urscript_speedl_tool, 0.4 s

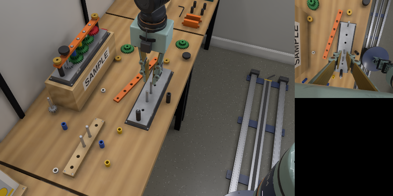R 14 759 710, -1 100 0, 94 1 -35, 22. Camera 878, 0 78 62, 100 0 0

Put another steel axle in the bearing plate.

speedl(in_tool([-0.170, -0.075, -0.062, 0.00, 0.00, 0.00]), a=5)
rq_move(215)
